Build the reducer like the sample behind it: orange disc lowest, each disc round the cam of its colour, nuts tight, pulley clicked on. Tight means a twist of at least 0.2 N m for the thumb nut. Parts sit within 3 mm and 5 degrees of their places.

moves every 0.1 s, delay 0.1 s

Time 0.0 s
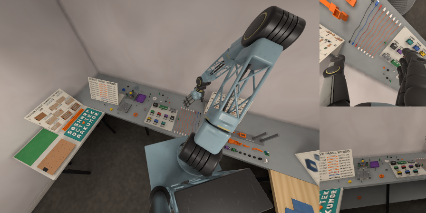C556 R584713404500600499403499476152t500408676i530590678m500590678r470590678e592540351

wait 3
R500499500e500501497
Re500502496
Re500502495
Re500503495
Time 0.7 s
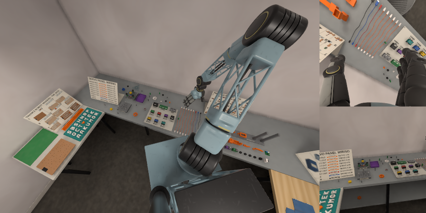C556 R584710404500600499403500476152t500408676i530590678m500590678r470590678e592539350

Re500504494
Re500504492
Re500505491
Re500505491
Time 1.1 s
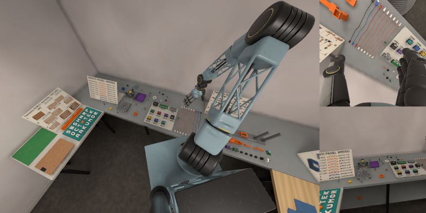C556 R584706404500600499403500476152t500408676i530590678m500590678r470590678e592536346

Re499506490
Re499506489
Re499507488
Re499508488
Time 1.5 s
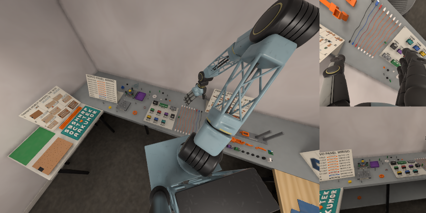C556 R584699404500600500403500476152t500408676i530590678m500590678r470590678e591532342

Re498508487
Re498509487
Re498510486
Re497510486
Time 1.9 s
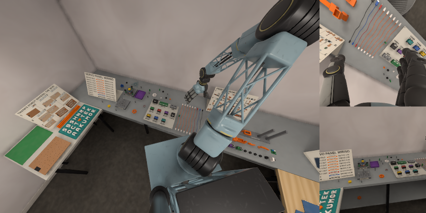C556 R584691404500600500403500476152t500408676i530590678m500590678r470590678e590528336

Re497510486
Re496510486
Re496511487
R500500499e496511487
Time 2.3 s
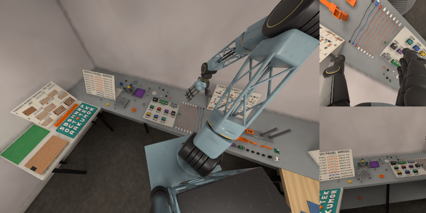C556 R584682405500600500403500476152t500408676i530590678m500590678r470590678e588523330

Re496511487
Re495512488
Re495512488
Re495512488
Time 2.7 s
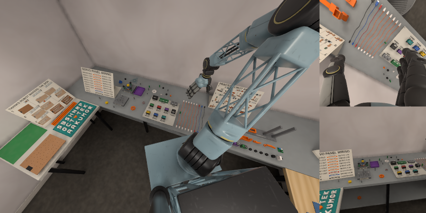C556 R584673404500600500403499476152t500408676i530590678m500590678r470590678e586519324

Re494512488
Re494513489
Re494513489
Re494513489
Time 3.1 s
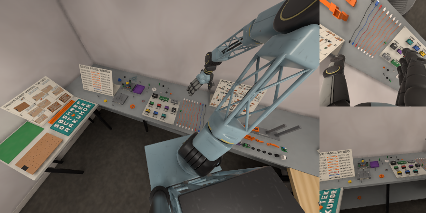C556 R585664404500600500403499476152t500408676i530590678m500590678r470590678e584516319

Re493513489
Re493514490
Re494514490
Re494514490
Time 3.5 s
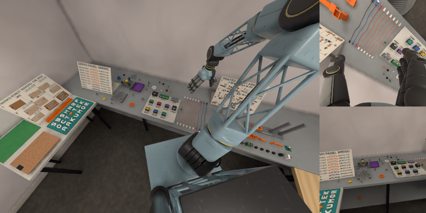C556 R585655404499600500403499476152t500408676i530590678m500590678r470590678e580513314

Re493514491
Re492514491
Re493515491
R500501500e493516491
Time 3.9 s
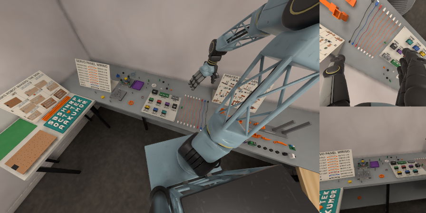C556 R585647404499600500403499476152t500408676i530590678m500590678r470590678e577510310

Re493515491
Re494513493
Re495511495
Re496509496
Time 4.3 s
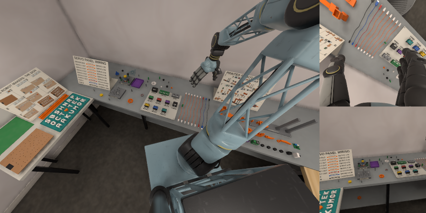C556 R584639404499600500403499476152t500408676i530590678m500590678r470590678e574509306

Re497508496
R500501499e497507497
Re497506498
hold
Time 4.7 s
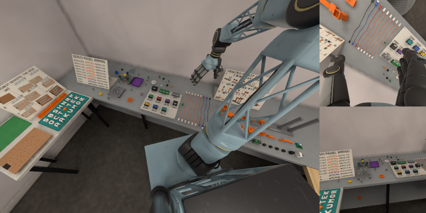C556 R584635404499600499403499476152t500408676i530590678m500590678r470590678e573508305

Re499504499
hold
hold
hold
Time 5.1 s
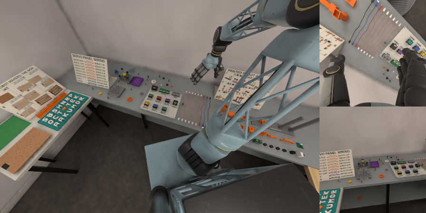C556 R584634404499600499403499476152t500408676i530590678m500590678r470590678e572508304

hold
hold
B499500505
B498500513
B496500522
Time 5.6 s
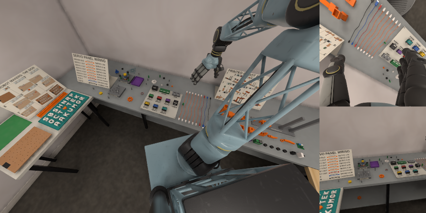C556 R584634404499600499403499476152t500408676i530590678m500590678r470590678e572508304

R499500500 B495500530
R499500500 B493500538
B492500546
R499500500 B491500553
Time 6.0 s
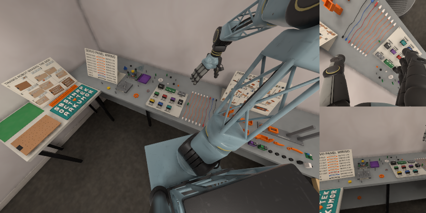C556 R584634404499600499403499476152t500408676i530590678m500590678r470590678e572508305

B489499559
R499500500 B488499564
B488499567
B487499571
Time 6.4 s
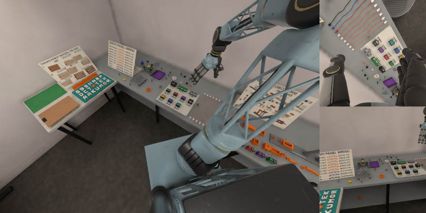C556 R584634405499600499403499476152t500408676i530590678m500590678r470590678e572508305

B487499575
B487499576
B486499577
R500500500 B486499577
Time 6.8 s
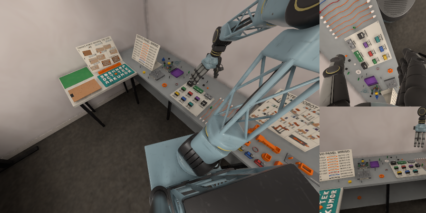C556 R584634404499600499403499476152t500408676i530590678m500590678r470590678e572508304

B486499575
B487499572
B488499570
B488499566
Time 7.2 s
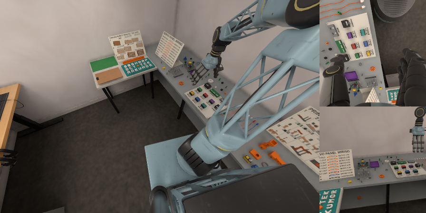C556 R584634405499600499403499476152t500408676i530590678m500590678r470590678e572508305

B489499560
B490499554
B492499548
B493499541
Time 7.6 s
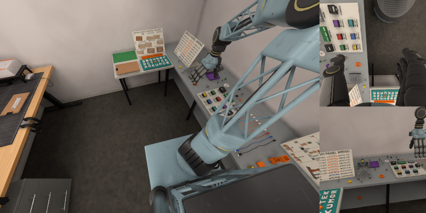C556 R584634405499600499403499476152t500408676i530590678m500590678r470590678e572508305

R501500500 B494499533
B495500525
B497500516
R501500500 B499500508
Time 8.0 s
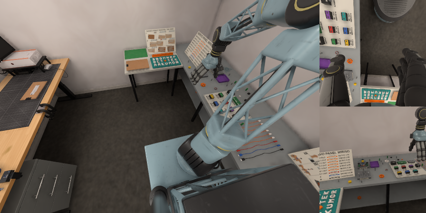C556 R584634405499600499403499476152t500408676i530590678m500590678r470590678e572508305

B503500504
B511500504
B520500506
B530500510
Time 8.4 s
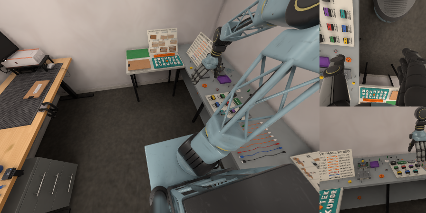C556 R584634405499600500403499476152t500408676i530590678m500590678r470590678e572508305

B539500514
B546500516
R500501501 B553501518
B559501520
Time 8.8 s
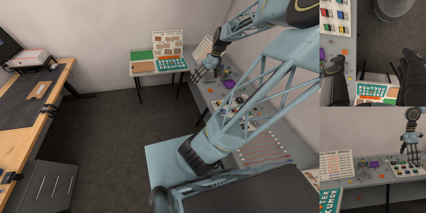C556 R584634405499600500403499476152t500408676i530590678m500590678r470590678e572508305

B564501519
R499500500 B567501520
B568501521
B568501521
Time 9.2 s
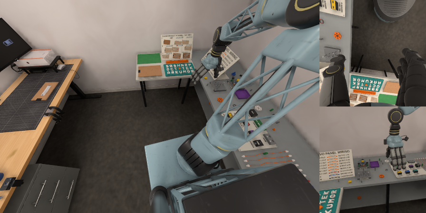C556 R584634404499600499403499476152t500408676i530590678m500590678r470590678e572508304

R500500500 B567501521
B564501520
B560501519
R501499499 B555501518
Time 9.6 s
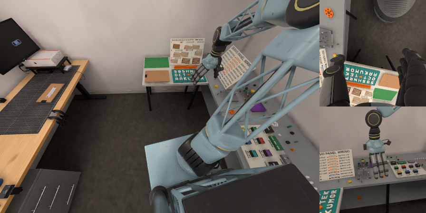C556 R584635404499600499403499476152t500408676i530590678m500590678r470590678e573508301

B548501515
B540501512
B532501509
B523501506
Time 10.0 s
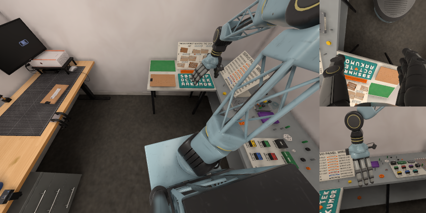C556 R584634404499600499403499476152t500408676i530590678m500590678r470590678e572508304

B513500503
B505500498
B503500492
B506500484
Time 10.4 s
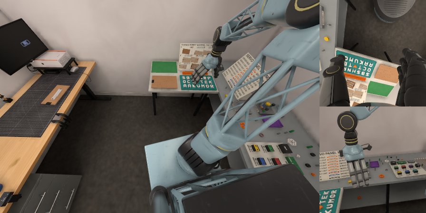C556 R584634405499600499403499476152t500408676i530590678m500590678r470590678e572508305

B510500476
B514500468
R501500500 B517500460
B520499453
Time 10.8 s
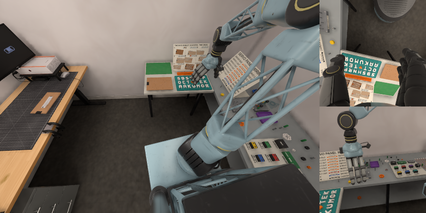C556 R585634404499600500403499476152t500408676i530590678m500590678r470590678e572508305

R501500500 B523499446
B526499441
B528499435
B530498430
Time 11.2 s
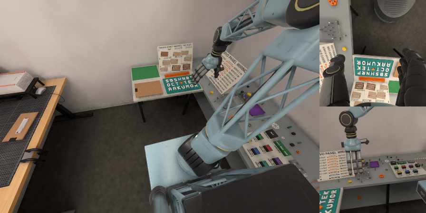C556 R585634404499600499403499476152t500408676i530590678m500590678r470590678e573508304

R501500499 B532498426
B533498426
R500500500 B533498424
B533498423
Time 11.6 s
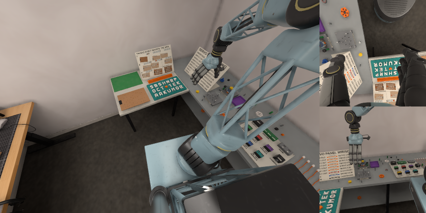C556 R585634404499600499403499476152t500408676i530590678m500590678r470590678e573508304

B533498424
B533498426
R500500500 B532498428
B530498432
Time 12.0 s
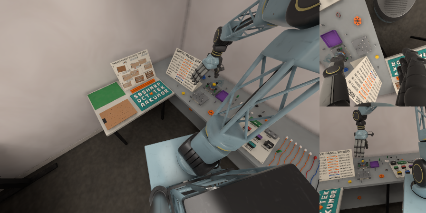C556 R585634404499600499403499476152t500408676i530590678m500590678r470590678e573508304

B527498437
B525498442
B523498449
R499500500 B520499456
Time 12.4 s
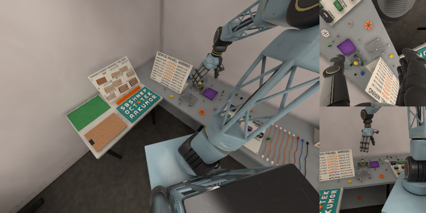C556 R585634404499600499403499476152t500408676i530590678m500590678r470590678e572508304

B516499464
B513499471
B509499479
R499500500 B505499488
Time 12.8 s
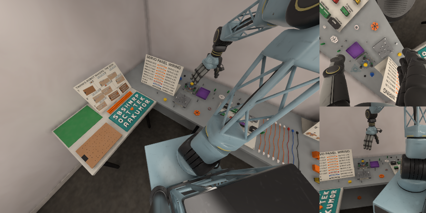C556 R585635404499600499403499476152t500408676i530590678m500590678r470590678e572508304

hold
R499500500
hold
hold
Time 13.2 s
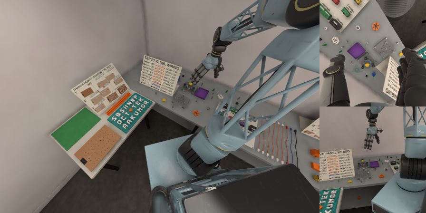C556 R584635404499600499403499476152t500408676i530590678m500590678r470590678e572508305

hold
Ri500501500r500501500 B500500500
Ri500508497r500508497
Ri500517491r500517491
Ri500528483r500528483
Ri500523485r500523485
Ri500516489r500516489
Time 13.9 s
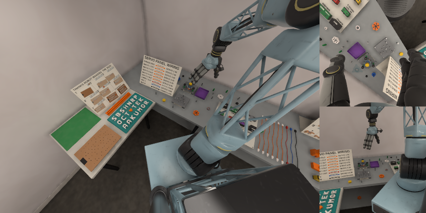C556 R584635404499600499403499476152t500407676i530613666m500590678r470613666e572508305

Ri500508493r500508493
hold
Ri500502498r500502498
R501504500500501500500t500503500m500498500
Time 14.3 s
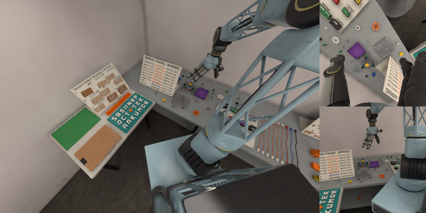C556 R584635404499600499403499476152t500407676i530622660m500590678r470622660e572508305

R506515500500505500500t500506500m500494500
R514526499500510500500t500509500m500491500
R526532498500519500500t500510500m500490500
R536533497501528500500t500510499m500490499
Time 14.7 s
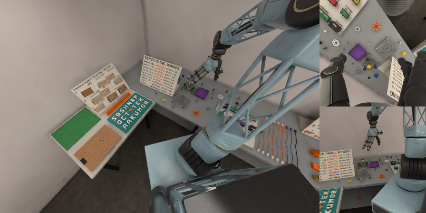C556 R589643404499600499401499487143t500415676i530622659m500582679r470622659e577510309

R541530497501532500500t500508499m500490499
R544526497500534500500t500507500m500490500
R544523497500534500500t500506500m500490500
R544522497501534499500t500507500m500490500
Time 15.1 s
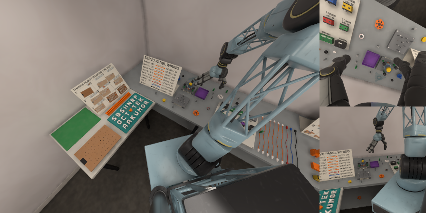C556 R607655403498600499407499536120t500425676i530622659m500569678r470622659e585515315

R544520497501534499500t500507500m500489500
R544520497500534499500t500508499m500489500
R545519497500534499500t500508499m500489500
R544519497501534499500t500509500m500489500
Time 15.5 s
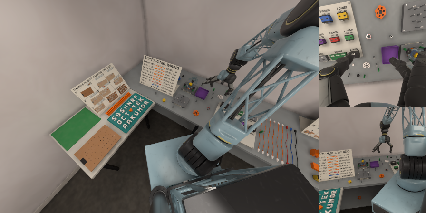C556 R626665402499600500438500578099t500434676i530622659m500556678r470622659e592521322

R544518497501534499500t500509500m500489494
R543518497500534500500t500509500m500488489
R544518497500534500500t500509500m500489485
R544518497500534499500t500509500m500490488e518518513
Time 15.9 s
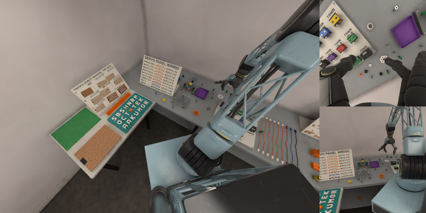C556 R646673400499600500486500599073t500443676i530622659m500540670r470622659e599528329

R544518497501534499500t500510496m500491493e518519513
R544519497501533499500t500511490m500490497e516520515
R544519497500533499500t500511486m500490499e516522516
R543520497500534499500t500510486m500495500
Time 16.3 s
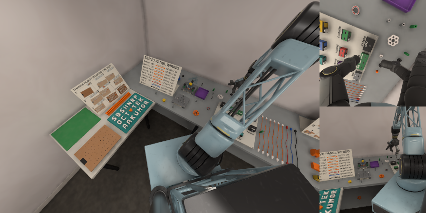C556 R665681399499600500537500593048t500457670i530622659m500528660r470622659e607537335

R543521497501534499500t500510491m500495500
R543522497501534499500t500508495
R544524497500534500500t500506499
R543527498500533500500t500505500
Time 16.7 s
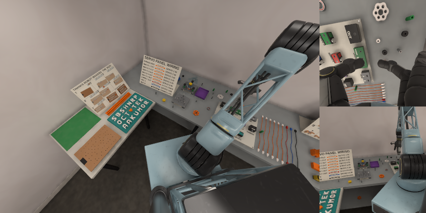C556 R684691398499600500579501561030t500468657i530622659m500522660r470622659e615550343

R541531498501531499500t500506501
R536532498501527499500t500506500
R525531498500519499500t500505500
R513527499500511499500t500501499i500502498m500497499r500502498
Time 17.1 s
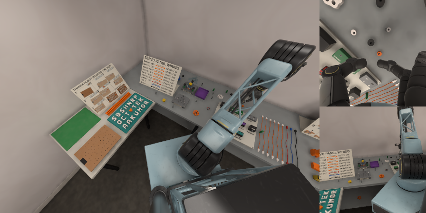C556 R701704396499600499598501521023t500475658i530622659m500521660r470622659e623566349

R504514500t500499500m500500501
R501503500t500499500m500499500
Rt500502500i500504496m500501500r500504496
Rt500502500m500501500
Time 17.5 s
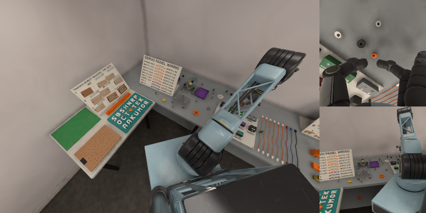C556 R704710396499600500599501514022t500475658i530621660m500520660r470621660e625569350

hold
hold
R500502500500493500500r500503497
R501505501500486500500
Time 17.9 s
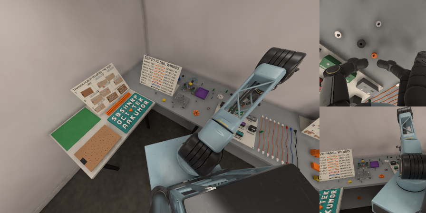C556 R704710396500600500598500519021t500477658i530622660m500521660r470622660e625569349

R501506502500478500500
R501506502501472499500
R502506502501471499500r500503497
R502506502500473500500
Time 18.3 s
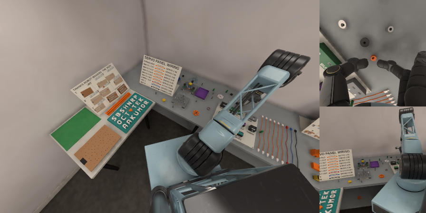C556 R704713397500600500584499555021t500477658i530622660m500521660r470621661e629571346

R502507502500481500500
R500508501500490500500r500503497
R500507499
R500506500r500503497
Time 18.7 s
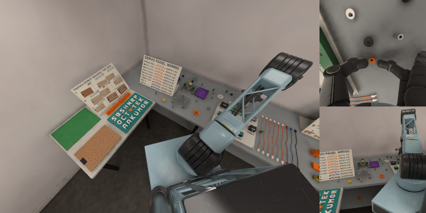C556 R705716398500600500572500570021t500477658i530622660m500521660r470619662e631573345

R500503500r500503497
Rr500503497
Rr500503497
hold
Rt500502500i500503497m500498500r500508493
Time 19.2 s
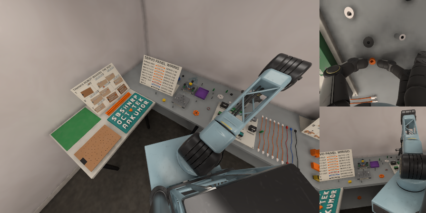C556 R705717398500600500572500569021t500477658i530622660m500521660r470616664e631574345

Rt500505500m500495500
hold
Rt500504500m500495500
Rt500503500m500495500
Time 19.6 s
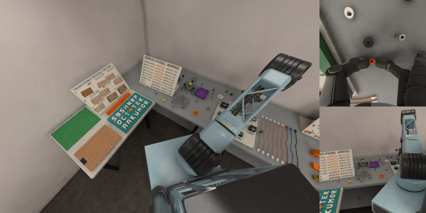C556 R705717398500600500572500569012t500481658i530621660m500516660r470621660e631574345

Rt500503500m500495500
Rt500500499m500498499
Rt500502498i500502499m500495497r500501499
Rt500504497i500497502m500492495r500497502
